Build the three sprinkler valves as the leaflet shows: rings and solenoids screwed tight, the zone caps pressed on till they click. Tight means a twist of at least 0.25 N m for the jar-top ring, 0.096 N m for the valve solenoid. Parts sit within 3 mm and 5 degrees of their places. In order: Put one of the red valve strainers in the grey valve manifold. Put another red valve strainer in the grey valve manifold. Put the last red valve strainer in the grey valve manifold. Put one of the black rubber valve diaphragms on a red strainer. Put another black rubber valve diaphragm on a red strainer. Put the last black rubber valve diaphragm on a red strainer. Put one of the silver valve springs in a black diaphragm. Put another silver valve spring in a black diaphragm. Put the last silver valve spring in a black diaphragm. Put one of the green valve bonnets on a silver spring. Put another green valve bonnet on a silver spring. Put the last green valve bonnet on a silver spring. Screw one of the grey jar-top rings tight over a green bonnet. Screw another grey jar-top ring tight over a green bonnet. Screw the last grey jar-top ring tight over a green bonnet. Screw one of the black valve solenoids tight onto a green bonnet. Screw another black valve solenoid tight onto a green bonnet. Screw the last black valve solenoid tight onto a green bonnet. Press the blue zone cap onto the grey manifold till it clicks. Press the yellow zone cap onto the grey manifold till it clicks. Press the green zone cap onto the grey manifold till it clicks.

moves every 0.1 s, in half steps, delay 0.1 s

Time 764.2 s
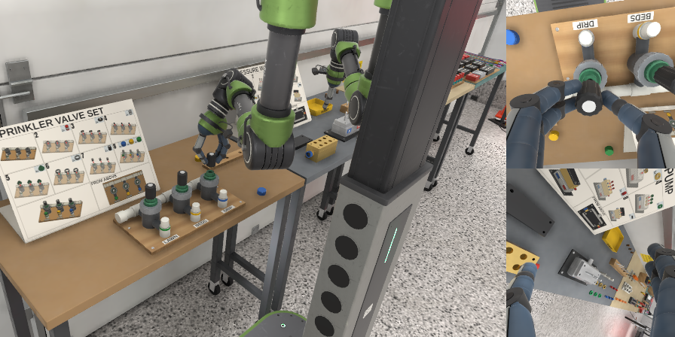C530 R582634644492571570492429570126t500425646i512574647m488574647e594610536 L484662535501600499419500442021t500519645i512481646m488481646e519610462

L498514496502490501500
L498512496
L500510496
hold
hold
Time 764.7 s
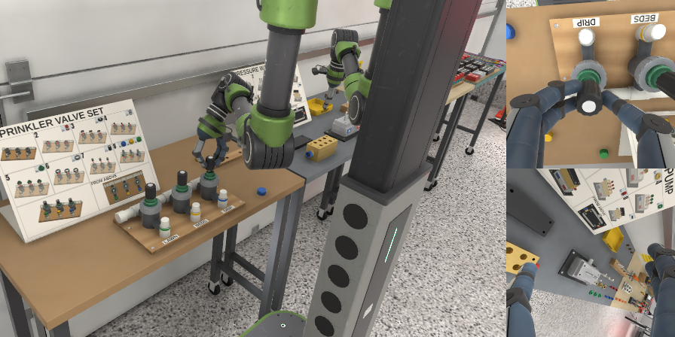C530 R582634644492571570492429571126t500425646i512574647m488574647e594610536 L483664534501600499422500438021t500519645i512481646m488481646e519610462

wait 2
L500500500
hold
L500502500
L501506498
L501506498
L501506498
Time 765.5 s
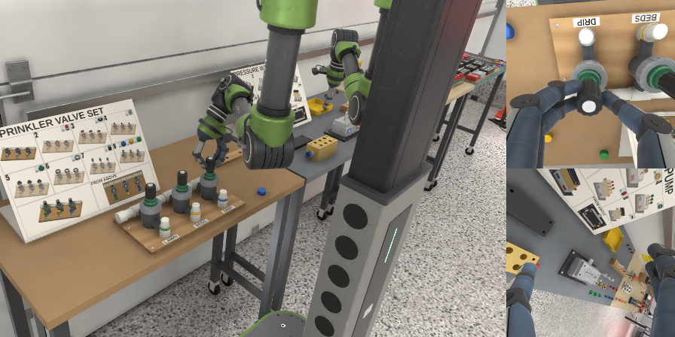C530 R582634644492571570492429571126t500425646i512574647m488574647e594610536 L483665535501600499422500438021t500519645i512481646m488481646e519610462

Li500507497
hold
hold
L501502498500508500500
L501502498500516500500
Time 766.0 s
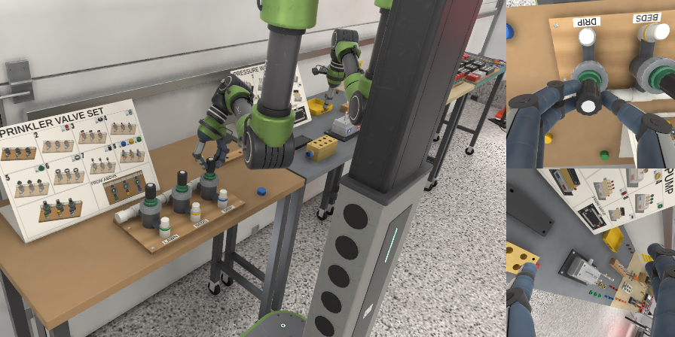C530 R582634644492571570492429571126t500425646i512574647m488574647e594610536 L483666535500600499422500438021t500519645i512480646m488481647e519610462

L499502497500528500500
L499502497500538500500
L499502497500544500500
L501502498500548500500
L501502498500548500500
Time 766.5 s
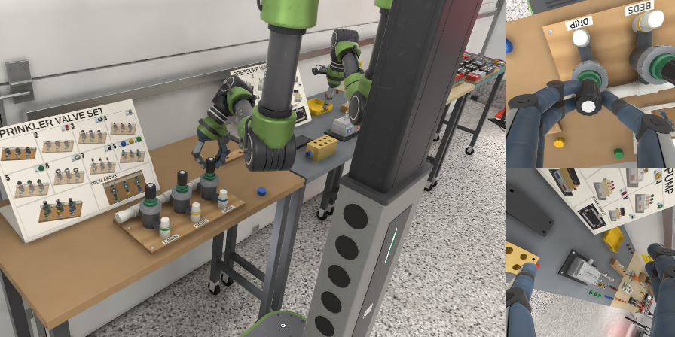C530 R582634644492571570492429571126t500425646i512574647m488574647e594610536 L483666535500600499411500454021t500518645i512480646m488481646e519610460

L501502498500548500500
L501502498500548500500
L501502498500548500500
L501500498500548500500
L502500497500548500500
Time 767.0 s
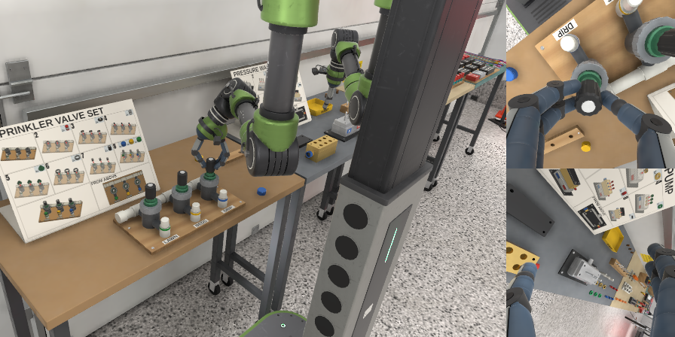C530 R582634644492571570492429570126t500425646i512574647m488574647e594610536 L483666535500600499401500485021t500518645i512481646m488481646e520610454

L502500497500550500500
L501502498500548500500
L501502498502548501500
L501500498503548499500
L502500497501548498500
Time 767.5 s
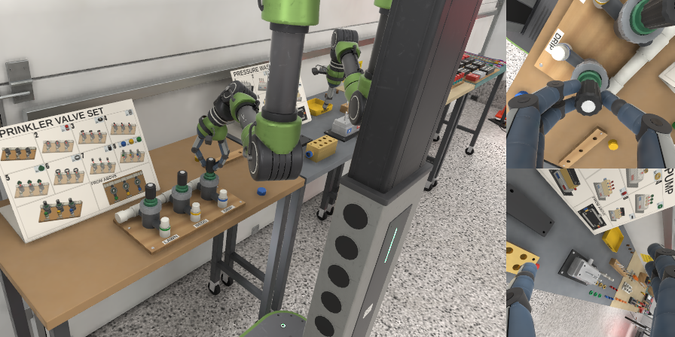C530 R582634644492571570492429571126t500425646i512574647m488574647e594610536 L483666535500600498402500519021t500519645i512481646m488481646e522609449

L502502497500548500500
L502502497500548500500
L502500497500548500500
L502500497500548500500
L502500497500548500500
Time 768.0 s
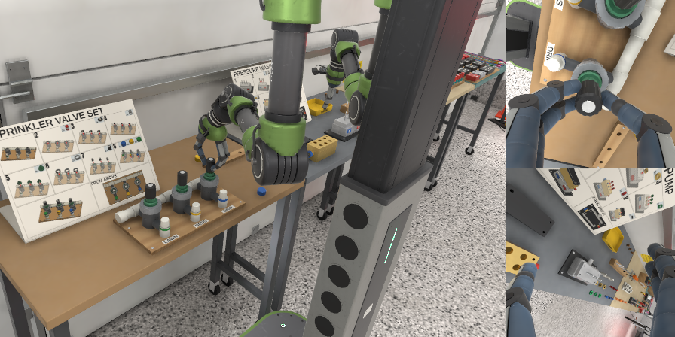C530 R582634644492571570492430571126t500425646i512574647m488574647e594610536 L483666535500600499416500554021t500519645i512481646m488481646e524608444

L502500497502548501500
L502500497502546501500
L502500497500540500500
L501500498500530500500
L501500498501520498500
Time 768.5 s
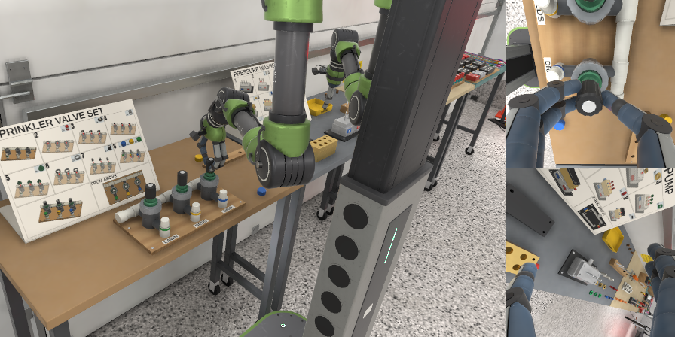C530 R582634644492571570492429571126t500425646i512574647m488574647e594610536 L484666535499600499435500576021t500519645i512481645m488482646e526607442

hold
hold
hold
hold
L502502497t500495499i500505499m500505498
L502502497500498500500t500498500i500502500m500502500
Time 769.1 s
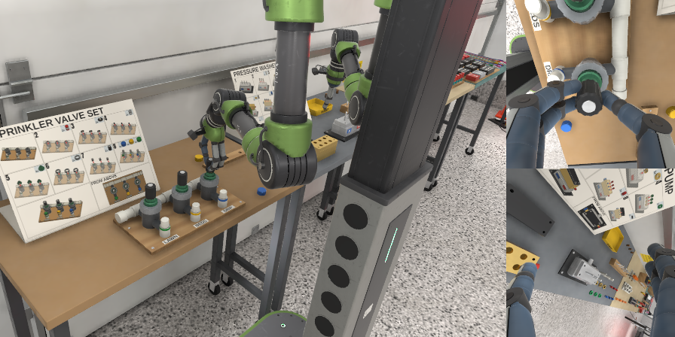C530 R582634644492571570492429570126t500425646i512574647m488574647e594610536 L484666535499600500441500581021t500519645i512481645m488482646e527607441

L502502497500484500500t500501500i500499500m500499500
L502502497500464500500t500502500i500498500m500498500
L501502498500434500500t500503500i500496500m500496500
L501502498500408500500t500503500i500495500m500495500
L500500500500386500500t500509500i500492500m500491500
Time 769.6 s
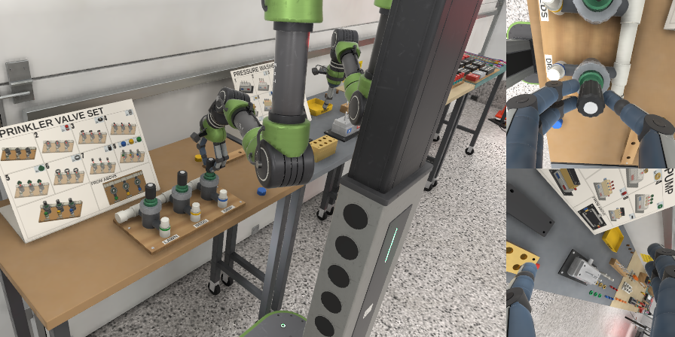C530 R582634644492571570492429570126t500425646i512574647m488574647e594610536 L484667535500600499424501565028t500523645i512478646m488479647e526607442

L499498502500372500500t500509500
L499496502501364503500t500506500i500495501
L499496502499362502500t500501500
L498498499499372502500m500499500
L498498499499390502500m500499500
